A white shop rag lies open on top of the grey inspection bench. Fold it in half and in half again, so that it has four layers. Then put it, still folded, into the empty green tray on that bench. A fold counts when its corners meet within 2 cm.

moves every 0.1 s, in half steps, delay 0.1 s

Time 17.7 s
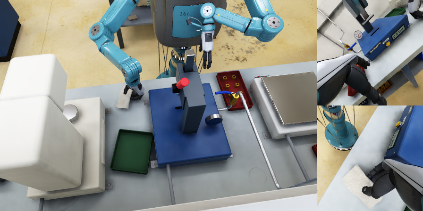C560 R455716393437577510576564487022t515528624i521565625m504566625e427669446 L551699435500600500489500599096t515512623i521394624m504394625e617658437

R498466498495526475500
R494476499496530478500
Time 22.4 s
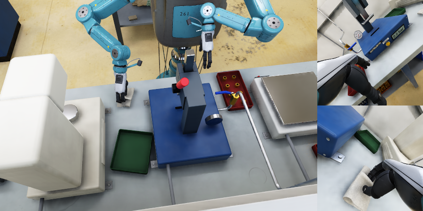C560 R449719392500600499479499402021t516532623i521566625m504570624e408664474 L551699435500600500489500599096t515512623i521394624m504394625e617658437

Rt500504499m500497500
Ri500497500m500498500
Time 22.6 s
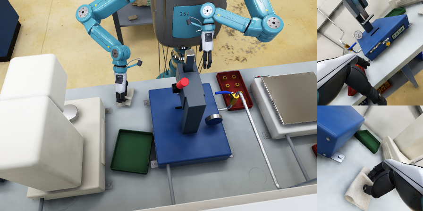C560 R449719392500600499479499402015t516535622i521563624m504567624e409664474 L551699435500600500489500599096t515512623i521394624m504394625e617658437

Rt500503500i500498500m500498500
Ri500498500
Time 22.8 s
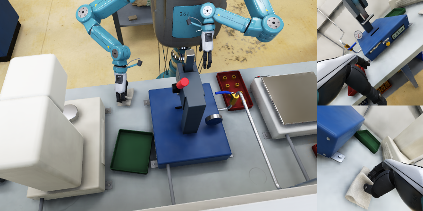C560 R449719392500600499479499402011t516537621i521561624m504565624e409664474 L551699435500600500489500599096t515512623i521394624m504394625e617658437

Rt500502500i500498500m500498501
Rt500502500i500498500
Rt500502500i500498500m500498501
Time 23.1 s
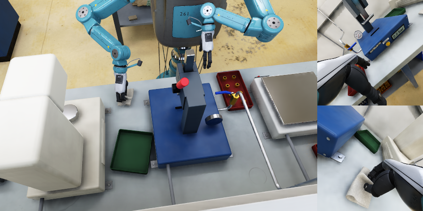C560 R449719392500600499479499402007t516538622i521559623m504563624e409664474 L551699435500600500489500599096t515512623i521394624m504394625e617658437

Rt500503500i500498500
Ri500498499m500498500
Rt500503499i500497499
Rt500503499i500497500m500498500
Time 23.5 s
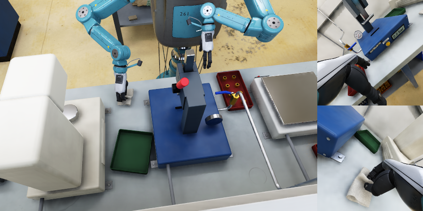C560 R449719392500600499479499402004t516540622i521557623m504560624e409664474 L551699435500600500489500599096t515512623i521394624m504394625e617658437

hold
hold
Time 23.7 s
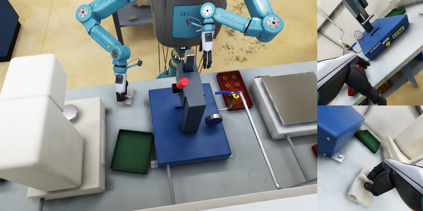C560 R449719392500600499479499402002t516541622i521557623m504559623e409664474 L551699435500600500489500599096t515512623i521394624m504394625e617658437

Rt500504499i500497499m500499500
R500500500
R500488498
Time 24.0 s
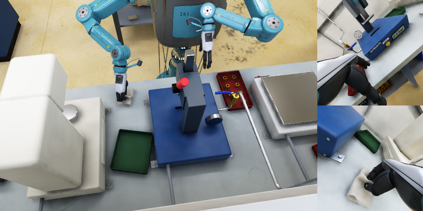C560 R449719392500600499479499402002t516540622i521556624m505558623e409664474 L551699435500600500489500599096t515512623i521394624m504394625e617658437

R499474494
R498462492m500499500
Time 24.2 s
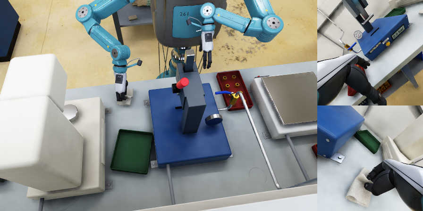C560 R449718392500600499479500402002t516541622i521556624m505558624e408664474 L551699435500600500489500599096t515512623i521394624m504394625e617658437

R500460488498500500500
R501460484494498501500t500504499
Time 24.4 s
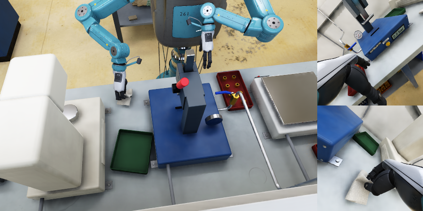C560 R449714391500600499479499402001t516541622i521556624m505558624e408663473 L551699435500600500489500599096t515512623i521394624m504394625e617658437

R501460475486496503500i500496499
R501462465476494505500
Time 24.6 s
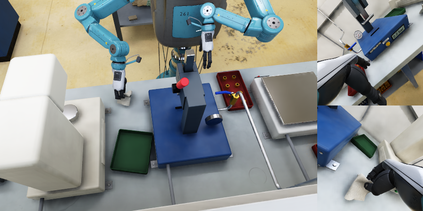C560 R449710389499600496480496402001t516541622i521556624m505558624e408662473 L551699435500600500489500599096t515512623i521394624m504394625e617658437

R499468455469494506500t500505499m500499500
R500478451464494505500i499496499
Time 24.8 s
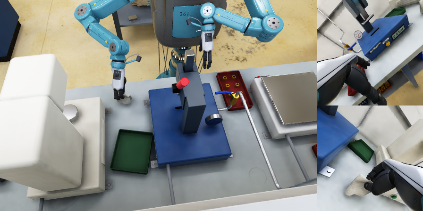C560 R449705385498599487482487403001t516541622i521556624m505558624e408662472 L551699435500600500489500599096t515512623i521394624m504394625e617658437

R500488449464492505500
R500496449462492506500t500506498i499495499m500498500
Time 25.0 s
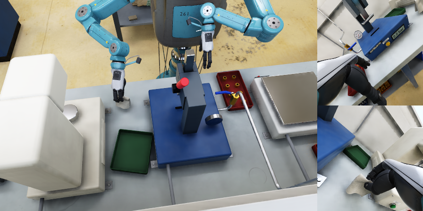C560 R449703379496597474485474405001t516541623i521556624m505557624e409663473 L551699435500600500489500599096t515512623i521394624m504394625e617658437

R499502447462492506500e515534503
R499508447462492504500i500494498
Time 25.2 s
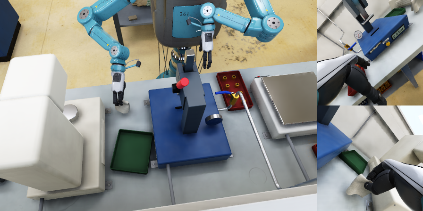C560 R449703373495592461488461409000t516541623i521556625m504557624e410667473 L551699435500600500489500599096t515512623i521394624m504394625e617658437

R499512445462492504500m500498499
R497514445462492504500i500494498
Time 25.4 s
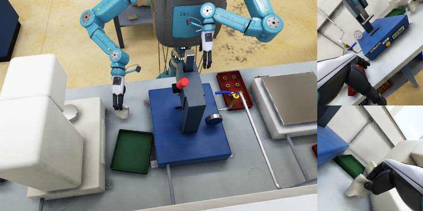C560 R449704367495586449491449414000t516541623i521556625m504557624e412670473 L551699435500600500489500599096t515512623i521394624m504394625e617658437

R497512458470494502500
hold
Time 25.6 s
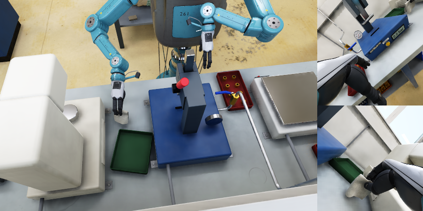C560 R448705361496579439495438421000t516541623i521556625m504556624e416677473 L551699435500600500489500599096t515512623i521394624m504394625e617658437

hold
R500500500 L500500500
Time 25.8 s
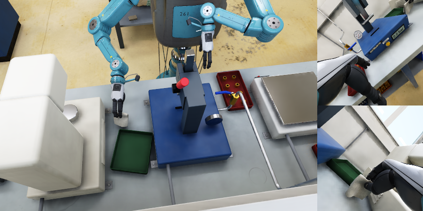C560 R448705359496576436495436424000t516541623i521556625m504556624e418681474 L551699435500600500489500599096t515512623i521394624m504394625e617658437

hold
R500500502
R502504520
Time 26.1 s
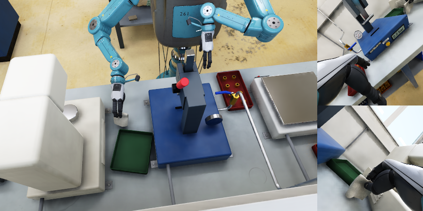C560 R448705359496576436495435424000t516541623i521556625m504556624e418681474 L551699435500600500489500599096t515512623i521394624m504394625e617658437

R502508538
R502512549
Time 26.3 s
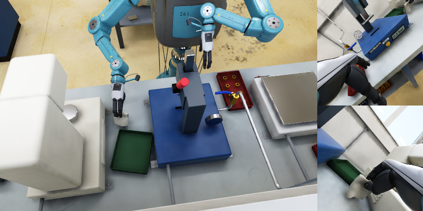C560 R449705361496576436495436424000t516541623i521556625m504556624e418681475 L551699435500600500489500599096t515512623i521394624m504394625e617658437

R502512551
R503514553e488496543
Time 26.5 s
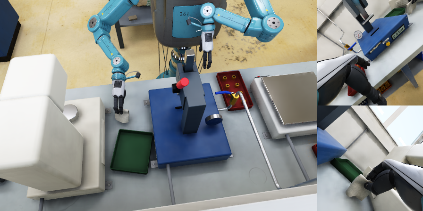C560 R449706366496576436495435424000t516541623i521556625m504556624e417681479 L551699435500600500489500599096t515512623i521394624m504394625e617658437

R503516555e490496543
R505520552e495500546
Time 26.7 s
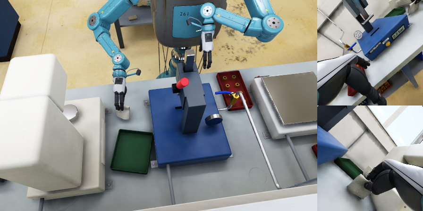C560 R449708371496576436495435424000t516541623i521556625m504556624e416681484 L551699435500600500489500599096t515512623i521394624m504394625e617658437

R504524550e501506545
R503526544e505508544
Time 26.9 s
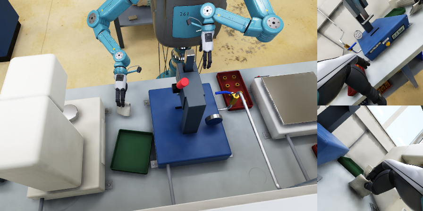C560 R450710377496576436495435424000t516541623i521556625m504556624e415681489 L551699435500600500489500599096t515512623i521394624m504394625e617658437

R502526540e508510539
R503524534e509510535
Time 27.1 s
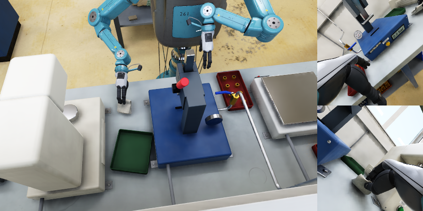C560 R450712382496576436495435424000t516541623i521556625m504556624e415682493 L551699435500600500489500599096t515512623i521394624m504394625e617658437

R502522530
R502514518
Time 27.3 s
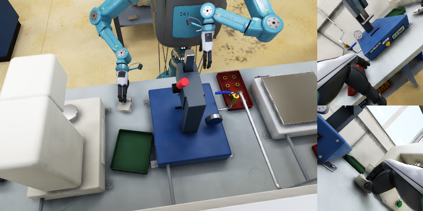C560 R450715386496576436495435424000t516541623i521556625m504556624e416683497 L551699435500600500489500599096t515512623i521394624m504394625e617658437

hold
hold
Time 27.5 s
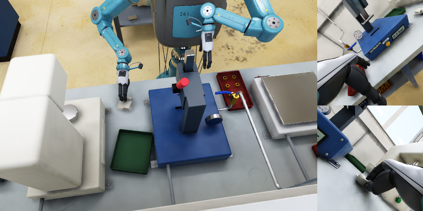C560 R450717388496576436495435424000t516541623i521556625m504556624e417683500 L551699435500600500489500599096t515512623i521394624m504394625e617658437

hold
R499482494
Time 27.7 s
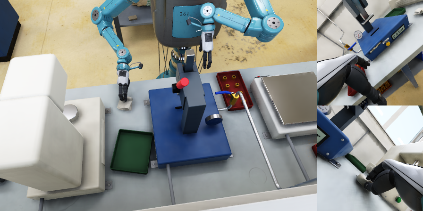C560 R450717388496576436495435424000t516541623i521556625m504556624e417683500 L551699435500600500489500599096t515512623i521394624m504394625e617658437

R499462486
R498450482
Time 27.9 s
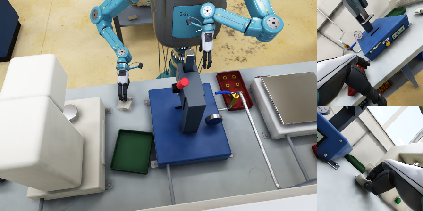C560 R450714387496576436495435424000t516541623i521556625m504556624e417683499 L551699435500600500489500599096t515512623i521394624m504394625e617658437

R500448480
R501448473500498500500
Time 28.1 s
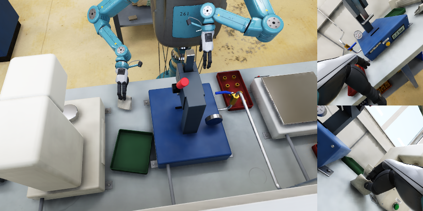C560 R450709385496576436495436424000t516541623i521556625m504556624e414680497 L551699435500600500489500599096t515512623i521394624m504394625e617658437

R502452461e482470453
R508462447500496500500e493480444
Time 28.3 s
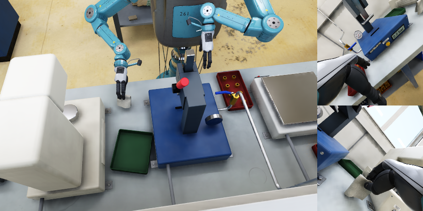C560 R450704382497576436496436424000t516541623i521556625m504556624e412677493 L551699435500600500489500599096t515512623i521394624m504394625e617658437

R511472434500494500500e502494440
R513478426500492500500e511502436
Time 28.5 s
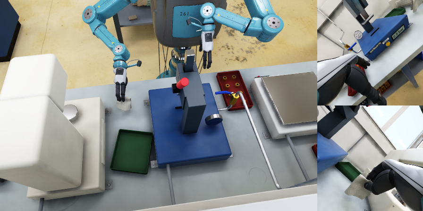C560 R451700376497576436497436424000t516541623i521556625m504556624e411674487 L551699435500600500489500599096t515512623i521394624m504394625e617658437

R514482420500492500500e517506433
R515480413500490500500t500507498
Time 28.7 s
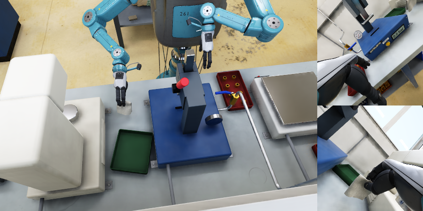C560 R453698368499577436499436423000t516541623i521556625m504556624e412675480 L551699435500600500489500599096t515512623i521394624m504394625e617658437

R518482407498490500500
R518488400498490500500
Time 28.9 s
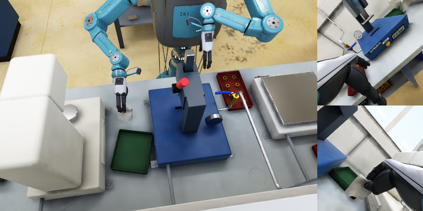C560 R454696359501577436502436423000t516541623i521556625m504556624e414675473 L551699435500600500489500599096t515512623i521394624m504394625e617658437

R518498396498492498500m500498500
R518502396498492498500
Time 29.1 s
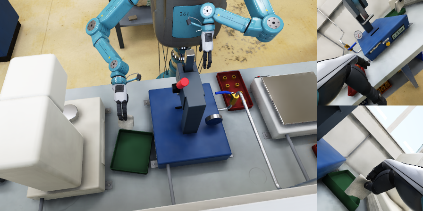C560 R456695348503576435504435424000t516541623i521556625m504556624e419676464 L551699435500600500489500599096t515512623i521394624m504394625e617658437

R518506398498492498500i499493498
R516510401498494500500m500497499
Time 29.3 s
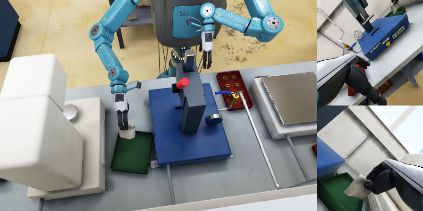C560 R458695337505576435506435424000t516541623i521556625m504556625e424676456 L551699435500600500489500599096t515512623i521394624m504394625e617658437

R515516405496494501500
R513526414494496499500t501508497
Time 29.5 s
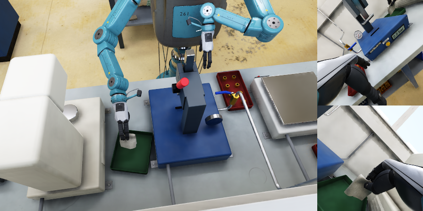C560 R459696327506575435507434425000t516541623i520556625m504556624e430675447 L551699435500600500489500599096t515512623i521394624m504394625e617658437

R511534424494498499500i500493497
R510534441494500499500
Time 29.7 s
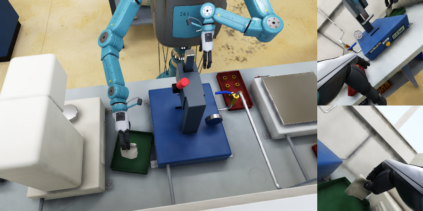C560 R460699318508574433508433427000t516541623i520556625m504555624e438673439 L551699435500600500489500599096t515512623i521394624m504394625e617658437

R509530453
R507528472498500500500
